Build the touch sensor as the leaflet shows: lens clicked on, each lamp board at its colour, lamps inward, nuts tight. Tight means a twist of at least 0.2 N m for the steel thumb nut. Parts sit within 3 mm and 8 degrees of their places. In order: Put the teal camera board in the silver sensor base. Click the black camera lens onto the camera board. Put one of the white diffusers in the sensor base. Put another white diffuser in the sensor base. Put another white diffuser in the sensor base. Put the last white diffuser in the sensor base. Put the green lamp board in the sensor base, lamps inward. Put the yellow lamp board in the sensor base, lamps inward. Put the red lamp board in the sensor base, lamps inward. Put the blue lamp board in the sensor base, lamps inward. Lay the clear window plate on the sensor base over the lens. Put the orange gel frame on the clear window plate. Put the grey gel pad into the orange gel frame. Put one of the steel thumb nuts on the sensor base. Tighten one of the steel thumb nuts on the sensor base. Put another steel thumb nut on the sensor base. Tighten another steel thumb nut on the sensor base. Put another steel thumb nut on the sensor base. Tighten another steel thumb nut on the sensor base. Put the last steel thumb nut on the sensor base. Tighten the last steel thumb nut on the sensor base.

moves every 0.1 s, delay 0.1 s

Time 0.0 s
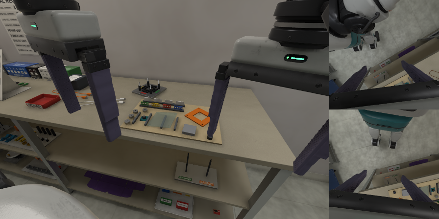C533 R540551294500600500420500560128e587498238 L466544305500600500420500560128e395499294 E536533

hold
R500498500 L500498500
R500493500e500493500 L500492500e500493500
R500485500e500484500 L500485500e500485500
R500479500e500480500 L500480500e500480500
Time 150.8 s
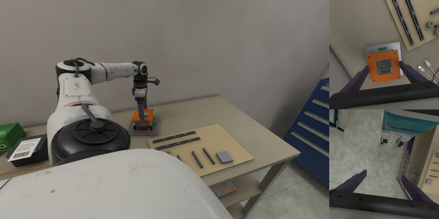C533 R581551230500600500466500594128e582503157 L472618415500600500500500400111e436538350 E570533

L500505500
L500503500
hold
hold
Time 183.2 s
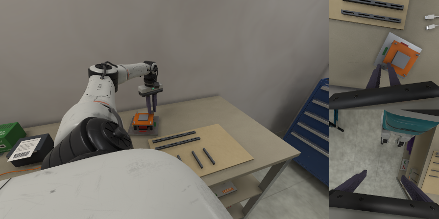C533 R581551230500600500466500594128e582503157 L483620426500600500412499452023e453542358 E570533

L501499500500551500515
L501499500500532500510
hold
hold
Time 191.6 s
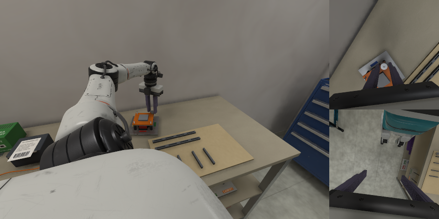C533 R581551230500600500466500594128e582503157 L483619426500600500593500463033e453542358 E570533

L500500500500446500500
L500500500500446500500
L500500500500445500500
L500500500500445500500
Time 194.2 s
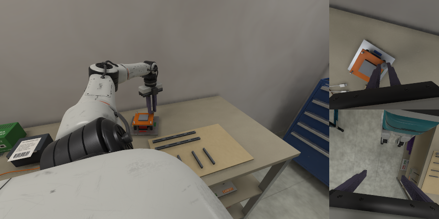C533 R581551230500600500466500594128e582503157 L483620426500600500583500556024e453542358 E570533

L500499501501554500500
L500500501500555500500
L500500501500554500500
L501500501500554499500
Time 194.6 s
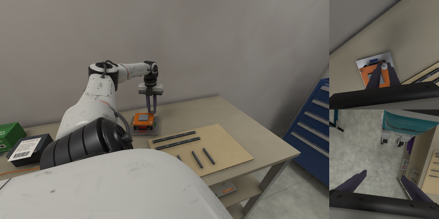C533 R581551230500600500466500594128e582503157 L483620426500600500597500476024e453541358 E570533

L501499500500555500500
L501499501500555500500
L501499501500554499500
L500500501500554499500
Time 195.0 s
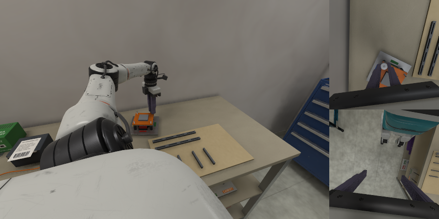C533 R581551230500600500466500594128e582503157 L483620426500600499547500412023e453542358 E570533

L500500501500554500500
L500500501500554500500
L501499501500555500500
L501499501500555500500
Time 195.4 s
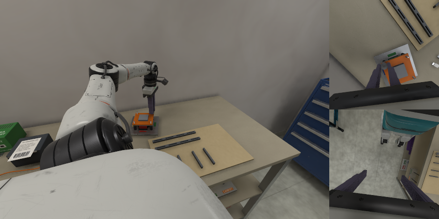C533 R581551230500600500466500594128e582503157 L483620426500600499466499406023e453542358 E570533

L501499501500554499500
L500499501500554499500
L501500501501554499500
L501500501501554500500
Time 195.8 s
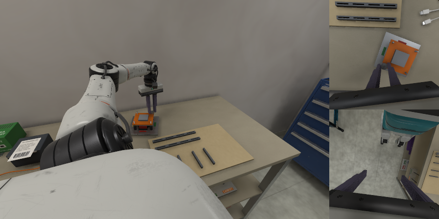C533 R581551230500600500466500594128e582503157 L483620426500600499407499462023e453542358 E570533

L501499501500551500515
L501499501500532500510
L501499500501511500500
hold
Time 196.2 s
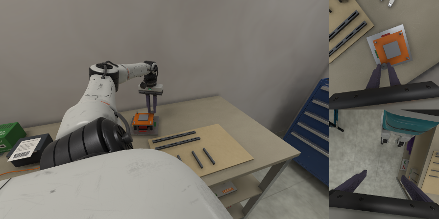C533 R581551230500600500466500594128e582503157 L483620426499600499402500521023e453542358 E570533

L500499500500495500500
L499500500500476500500
L499501500500456500500
L499501499500447500500
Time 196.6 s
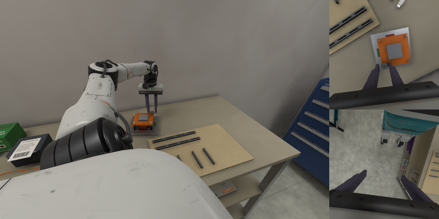C533 R581551230500600500466500594128e582503157 L483619426500600500400500496033e453541358 E570533

L500500500500446500500
L500500500500446500500
L500500500500445500500
L500500500500445500500
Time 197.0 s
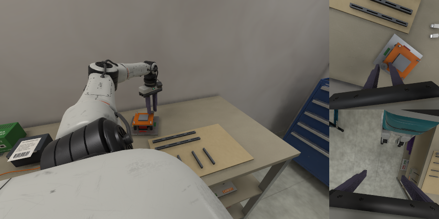C533 R581551230500600500466500594128e582503157 L483620426500600500436500423033e453541358 E570533

L500501500500446500500
L500501501500446500500
L500500501500446500500
L500500500501446500500
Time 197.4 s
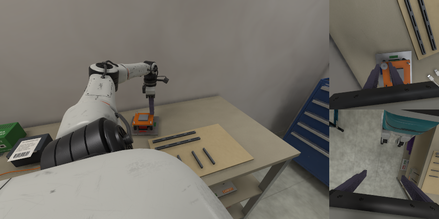C533 R581551230500600500466500594128e582503157 L483620426500600499514499401033e453541358 E570533

L500500500501446500500
L500500500500446500500
L500500500500445500500
L500500500500445500500
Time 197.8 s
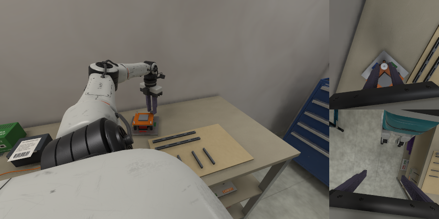C533 R581551230500600500466500594128e582503157 L483620426500600500583500444033e453541358 E570533

L500499500500446500500
L500499500500446500500
L501500500500446500500
L501500500500446500500
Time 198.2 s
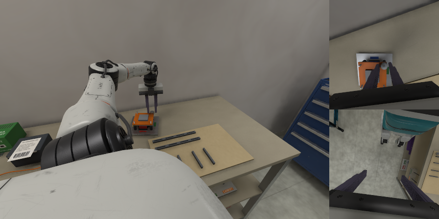C533 R581551230500600500466500594128e582503157 L483619426500600500597500525033e453541358 E570533

L500500500500446500500
L500500500500446500500
L500500500500445500500
L500500500500445500500
